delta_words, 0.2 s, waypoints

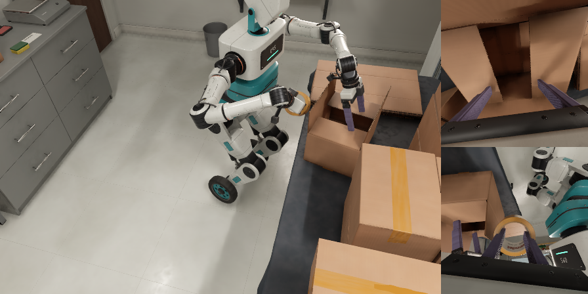R 260 968 1179, 39 66 65, -75 -18 64, 50. L 521 1057 1171, 29 94 -18, 54 0 84, 128. Base. Camera 1248, -4 71 70, 100 6 0

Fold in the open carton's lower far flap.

R right 28 down 5 near 4 tipaway 2 tipright 1 open 31 L down 1 B500500500
